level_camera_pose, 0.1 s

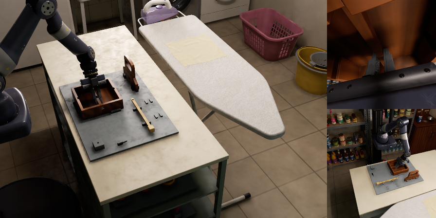R -325 1162 1453, 22 85 -48, 91 0 41, 12. Base. Camera 1198, -1 64 77, 100 2 0
R419791613522585452591500541012 B500500500

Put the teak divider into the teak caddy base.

R419791613522585452591500542038
